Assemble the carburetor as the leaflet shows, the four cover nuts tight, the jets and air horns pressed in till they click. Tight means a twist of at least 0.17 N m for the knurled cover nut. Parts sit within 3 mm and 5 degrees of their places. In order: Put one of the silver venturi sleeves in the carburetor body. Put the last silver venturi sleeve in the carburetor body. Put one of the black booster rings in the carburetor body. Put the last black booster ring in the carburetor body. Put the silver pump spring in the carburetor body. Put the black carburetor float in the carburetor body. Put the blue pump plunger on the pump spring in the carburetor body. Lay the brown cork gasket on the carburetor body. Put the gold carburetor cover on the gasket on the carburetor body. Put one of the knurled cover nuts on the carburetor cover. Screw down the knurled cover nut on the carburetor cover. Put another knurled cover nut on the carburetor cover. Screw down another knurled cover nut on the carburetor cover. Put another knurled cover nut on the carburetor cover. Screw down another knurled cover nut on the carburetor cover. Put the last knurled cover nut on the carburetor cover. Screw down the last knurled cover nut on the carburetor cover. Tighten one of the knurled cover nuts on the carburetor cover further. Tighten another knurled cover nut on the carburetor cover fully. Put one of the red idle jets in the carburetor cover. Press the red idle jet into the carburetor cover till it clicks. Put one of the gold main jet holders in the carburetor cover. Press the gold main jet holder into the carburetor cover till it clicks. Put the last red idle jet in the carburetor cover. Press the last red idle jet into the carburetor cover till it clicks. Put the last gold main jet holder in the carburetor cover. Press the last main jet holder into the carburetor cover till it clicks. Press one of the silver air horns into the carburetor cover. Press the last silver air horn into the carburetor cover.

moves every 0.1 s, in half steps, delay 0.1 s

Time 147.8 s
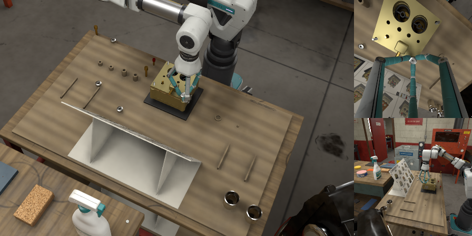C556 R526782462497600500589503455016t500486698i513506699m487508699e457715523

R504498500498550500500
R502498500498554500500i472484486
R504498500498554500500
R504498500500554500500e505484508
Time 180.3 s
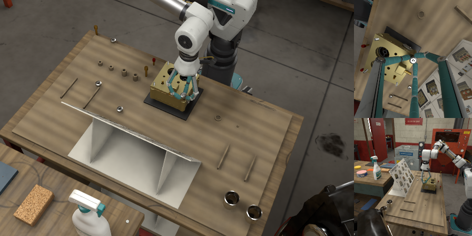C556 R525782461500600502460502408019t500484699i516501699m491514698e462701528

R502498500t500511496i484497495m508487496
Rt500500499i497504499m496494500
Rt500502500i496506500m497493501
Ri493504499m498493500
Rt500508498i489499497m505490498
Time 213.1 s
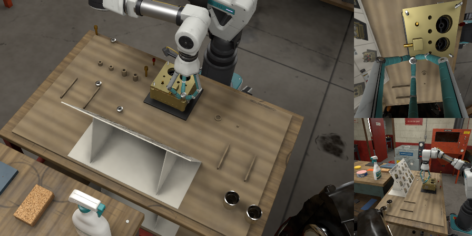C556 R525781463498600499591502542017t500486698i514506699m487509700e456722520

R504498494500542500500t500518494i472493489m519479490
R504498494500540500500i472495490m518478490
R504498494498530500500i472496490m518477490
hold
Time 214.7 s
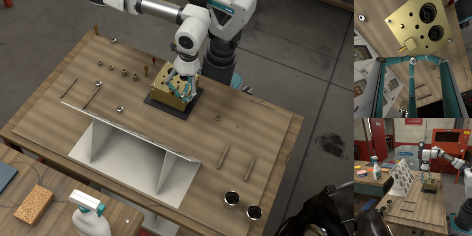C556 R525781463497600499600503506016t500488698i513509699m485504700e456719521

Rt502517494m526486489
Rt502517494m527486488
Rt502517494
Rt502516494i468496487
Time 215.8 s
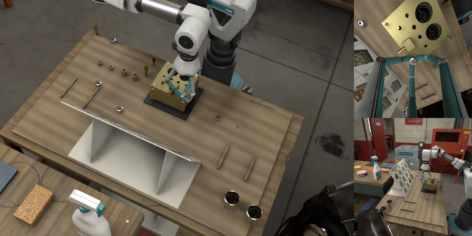C556 R525781463497600500600503499016t500488698i512508699m484505700e456717522

R506498500500518500500t502517494i465495485
R506498502500514500500t502517494
Rt502516494m530486487
Rt502516494
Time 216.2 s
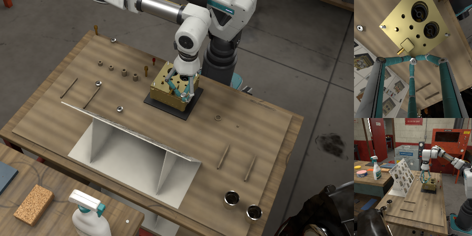C556 R525781463497600500600503491016t500488698i512508699m484505700e457717522

Rt502516494m531485486
Rt502516494
Rt502516494
Rt502516494m531486486
Rt502516494
Rt502516494
Rt502515494
R506498500500502500500t502516494m532486486
R506498500500506500500t502516495i464495485
R506498500500512500500t502516495
R506498502500516500500t502515495m532485486
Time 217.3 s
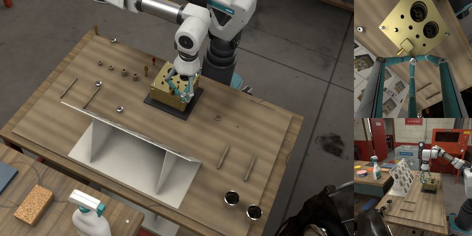C556 R525781463497600500599503489016t500488698i512508699m484506700e457717522

R504498502500520500500t502516494
R504498502500520500500t502515494
R506498502500520500500t502515495
Rt502515495
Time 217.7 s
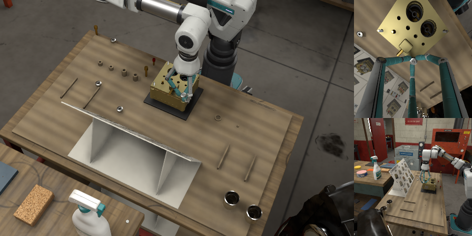C556 R525781463497600500598503480016t500489698i512508699m484507700e457716523

R506498500t502515495
Rt502515495
Rt502515495
Rt502515494
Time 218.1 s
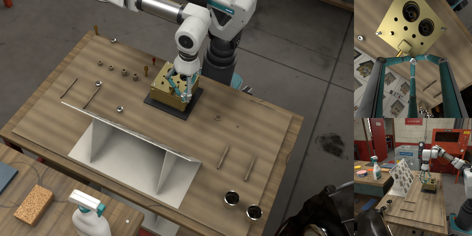C556 R525781463497600500597503475015t500489698i512507699m485508700e457716523

Rt502515494
Rt502515494m531482485
Rt502515495
R504498500t502515495i463497485
Rt502515495
Rt502515495
Rt502515495
R504498500t502513495i469495487m527484488
Rt501505498i487498496m512493496
Rt500499500i500501500m499500500
Rt500499500i501501500m499501500
Rt500499500i501502500m498501500
Rt500498500i501502500
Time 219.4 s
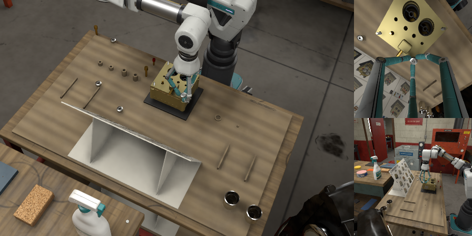C556 R525781463497600500597503475020t500486698i515507699m483509700e457716523

Rt500498500i501502500m498501500
hold
R502498502t500498500
R504496502500494500500t500496501i501501500m500501499
R504492502500486500500t500496501i502501500m501500499
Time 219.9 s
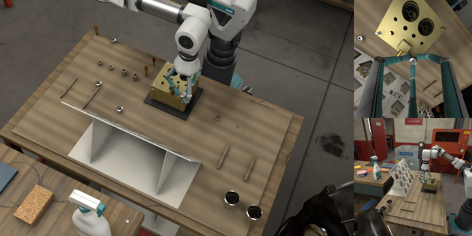C556 R525781463497600500597503476026t500483698i516509699m481510700e457716523

R506486502500478500500t500494501i504502500m498502499
R504480502500474500500
R504480502500478500500t500497500
hold
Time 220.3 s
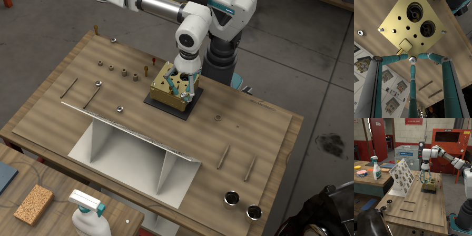C556 R525779463497600500599503488034t500477699i520511699m479512699e457716522

hold
hold
hold
R492480507500494500500
R479464515500488500500
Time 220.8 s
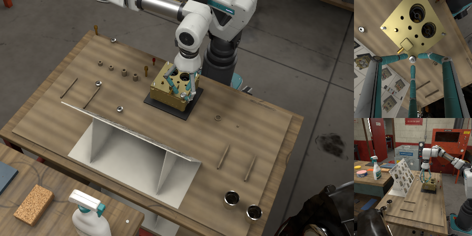C556 R525778463498600500600502490034t500477699i520511699m479512699e457716523

R452456531498482500500
R427462547500476500500e444502566
R402476563500474500500
R387488572500472500500
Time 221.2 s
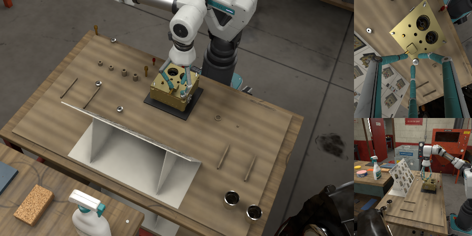C556 R517773468498600499600502500034t500477699i520511699m479512699e449716531

R381498576500472500500
R379506576500472502500e425544609
R381516576502472502500e431546613
R381520576502472502500e441548612
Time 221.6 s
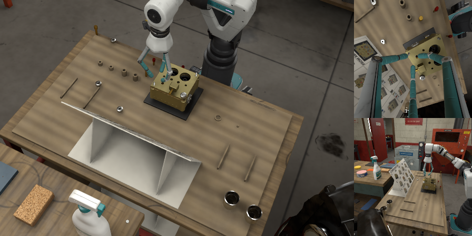C556 R498773479498600498599502516034t500476699i520511699m479512699e437722549

R383530578502472502500e446554618
R385538576500472502500
R391544573500472502500
R400550567500470502500
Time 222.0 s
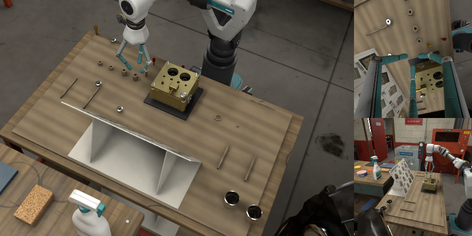C556 R478778491498600498595502531034t500476699i520511699m479512699e429731567

R412558558502470502500
R427564549502470502500t500496500i503502500m497501500
R448562536500468502500
R467556522500466502500m498501500
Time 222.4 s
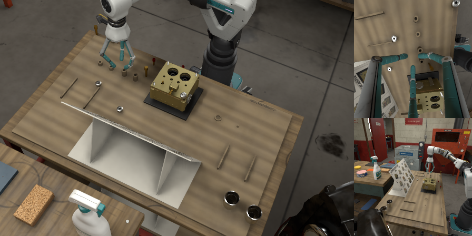C556 R464787500499600498589502546038t500474699i522512699m477513699e426740581

R485538511500474502500
R494520504
R500506502500494500500
hold
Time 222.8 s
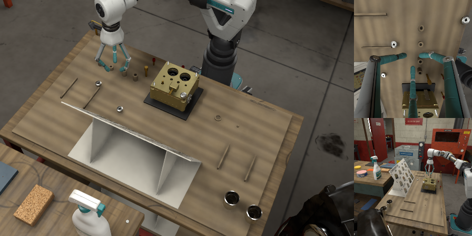C556 R460793502498600498582503557041t500473699i523513699m476513699e425743583

hold
hold
hold
B494495500
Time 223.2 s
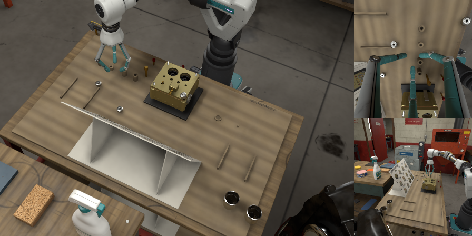C556 R460794503499600498582502558041t500473699i523513699m476513699e425743584

B483487500
B472478500
B463470500
B456465500
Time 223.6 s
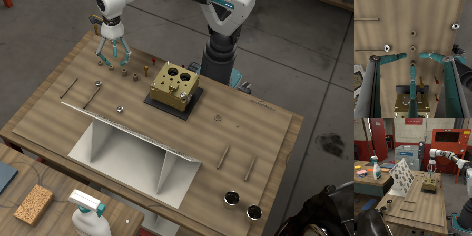C556 R459793516498600498582502558041t500473699i523513699m476513699e424743598

B453464500
B453465500
B457468500
B464474499
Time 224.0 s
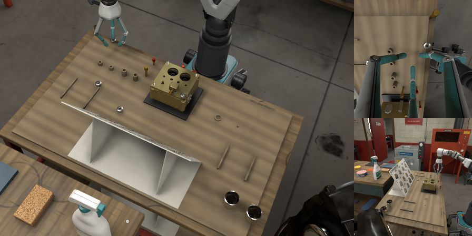C556 R455794541499600498582502558041t500473699i523513699m476513699e421743622

B474481499
B486489500
hold
hold
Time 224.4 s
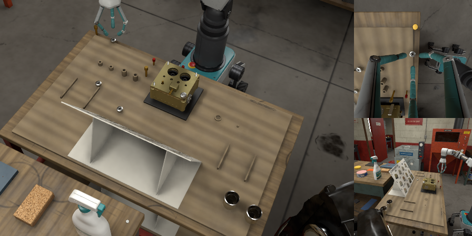C556 R454794550499600498582502558041t500473699i523513699m476513699e420743630

hold
hold
hold
hold
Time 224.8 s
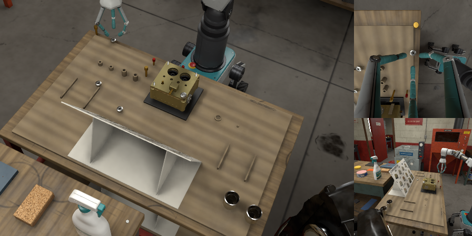C556 R455794549499600498582502558041t500473699i523513699m476513699e420743630

hold
hold
hold
R500518502
R500536504
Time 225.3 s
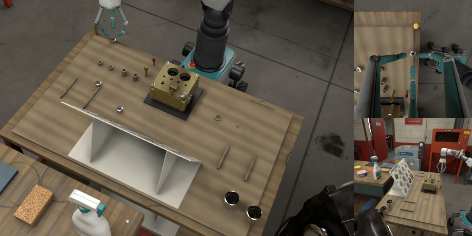C556 R455794550499600498582502558041t500473699i523513699m476513699e420743631

R500546504
R500540502
R502526502
hold
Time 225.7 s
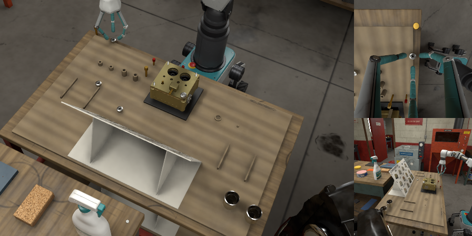C556 R454800550499600498582502558041t500473699i523513699m476513699e419746632

hold
hold
hold
hold
hold
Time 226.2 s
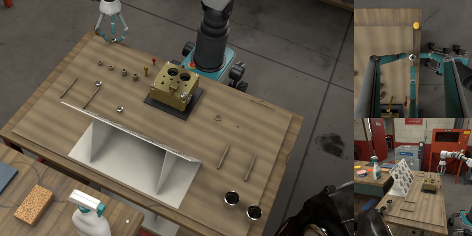C556 R454802550499600498582502558041t500473699i523513699m476513699e419746632

R500502500
R498506498
R498512498
R498516498t500502500i498499500m502499500
R500518500t500504500i496498500m504498500
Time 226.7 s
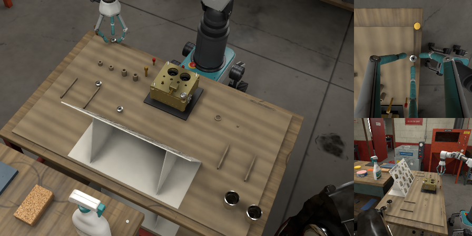C556 R453804550499600498582502558040t500473699i523513699m477513699e419747632

R502518502t500504500
Rt500503499i496498499m504498499
Rt500501500i499500500m501500500
Rt500503499i496498499m505498499
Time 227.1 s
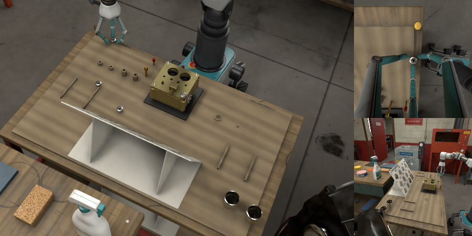C556 R453806550499600498582502558031t500477699i518511699m481511699e419748633

Rt500500501i500500501m500500501
Rt500505501i495497501m504497501
Rt500510501i492495501m508495501
Rt500502499i498499499m502498499
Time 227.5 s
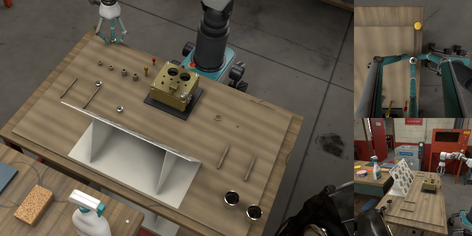C556 R453806550499600498582502558020t500483700i514508700m485508700e419748633

Rt500504498i493496497m508496497
Rt500509496i487492494m514492494
Rt500512496i484491494m516491494
hold
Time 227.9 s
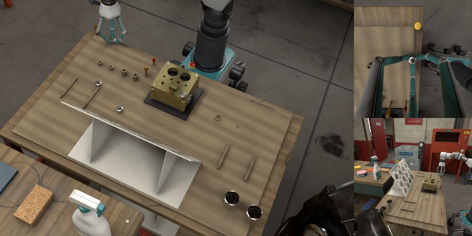C556 R453806550499600498582502558017t500484698i513507699m487507699e419748633

hold
R510480493500484500500
R521464485500470500500
R540448467500452502500
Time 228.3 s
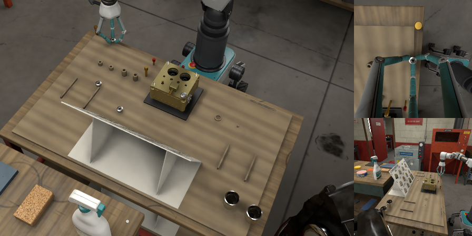C556 R454804549499600498578502563017t500485698i513507699m487507699e419748631

R559440454500444502500e505470425
R574438439500438500500e510464407
R585434428500436500500
R595436422500434500500
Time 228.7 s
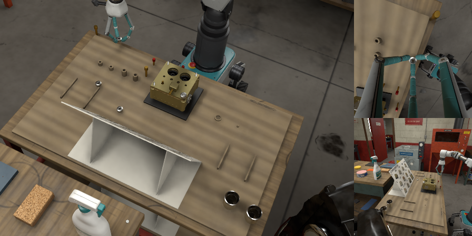C556 R464795540499600498554502584017t500485698i513507699m487507699e421742617

R599438419500434500500
R603440417500434500500e540452383
R605440415500434500500e549440389
R605442415500434500500e555444392
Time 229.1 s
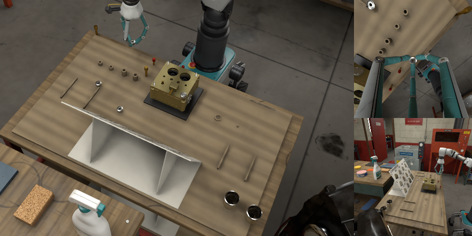C556 R479786527500600498521502598017t500485698i513507699m487507699e427735597

R603444417498434500500e563442398
R599448417498434498500e568444405
R597450421498434498500e570450411
R591458426498434500500
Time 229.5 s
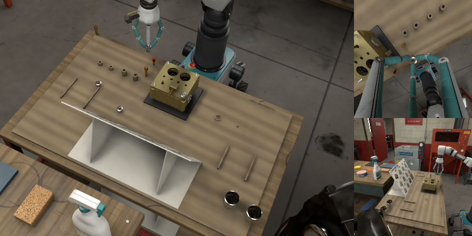C556 R494777513501600498484502599017t500485698i513507699m487507699e438725581

R584466432500434500500
R572476443500434500500
R561486454500436500500
R544502467498446500500e531512460
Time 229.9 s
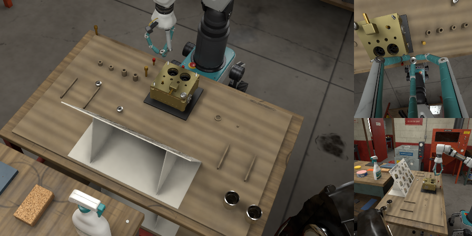C556 R506773503501600499450502587017t500485698i513507699m487507699e448723569

R529512480498458500500
R515512491
hold
hold
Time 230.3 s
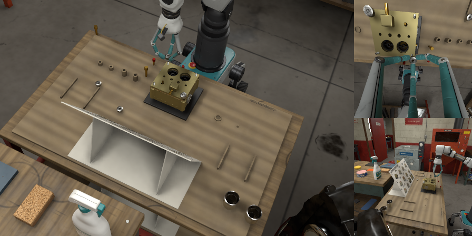C556 R509775500502600499436502576017t500485698i513507699m487507699e450725566

R504500502
hold
Rt500510497i484493494m515490494
hold
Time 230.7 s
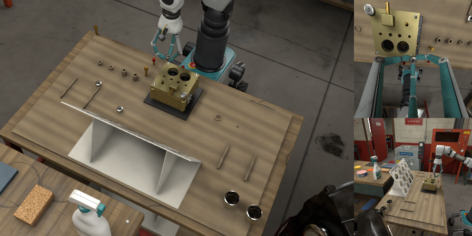C556 R509775500502600498435502576017t500485698i513507699m487507699e450725566

hold
hold
R502500500i486491494
R502504498
R502508496
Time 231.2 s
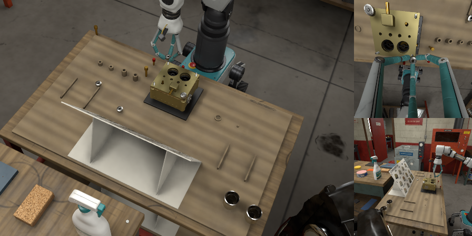C556 R509775500502600498435502576017t500485698i513507699m487507699e450725566

R502510496
R502508498
R502506500
R502504500
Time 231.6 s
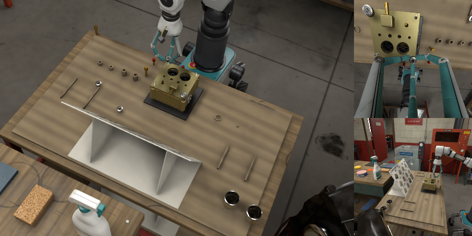C556 R509777500502600499435502576017t500485698i513507699m487507699e450726565

hold
R502502500
R504502500i488494496m513494495
R504504500t500510497i487493496m513494495
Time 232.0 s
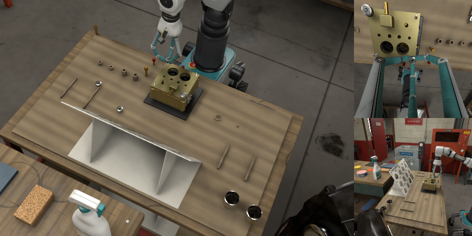C556 R509778500502600498435502576011t500486698i510506697m490504698e450727565

R502498500
hold
R502498502i485491494m513492495
hold
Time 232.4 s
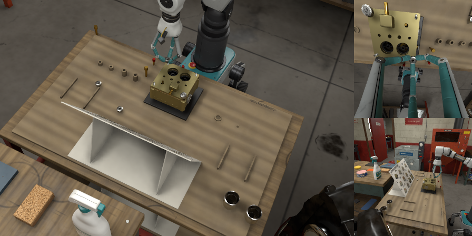C556 R509778499502600498435502576013t500486698i511507699m489506698e450727565

hold
hold
hold
R504496500
R504494500
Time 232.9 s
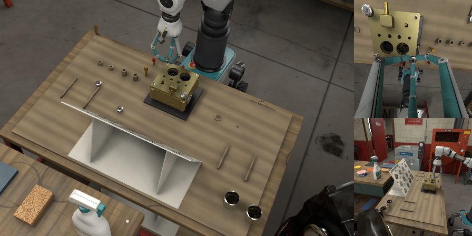C556 R509777500502600498435502576016t500484698i512507699m487506699e450727565

R504492502
R506492506
R506494506
R504500506
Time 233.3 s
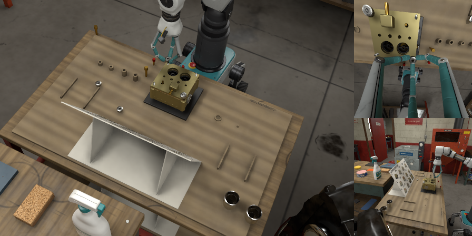C556 R509777500502600498435502576017t500484698i512508699m487506699e450726565

R502502502m517492493
R502504502
R502504502
R504504502
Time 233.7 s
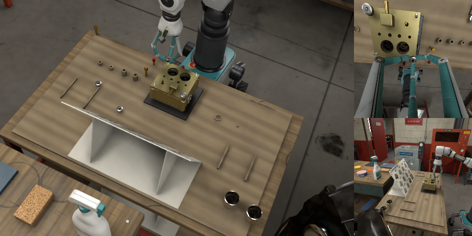C556 R510777500502600498435502576014t500485698i511507699m488506699e450727565

R504504500
R504506500t500510497m513492495
R504508500
R502510502
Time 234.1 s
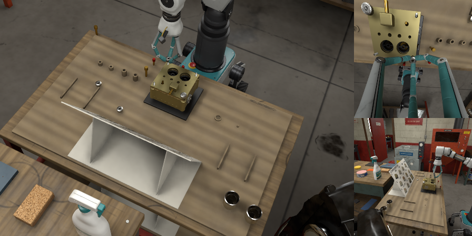C556 R510778500502600498435502576011t500487698i510505698m490506698e450727565

R502510502
R502512502m514492495
R504514500
R504514500
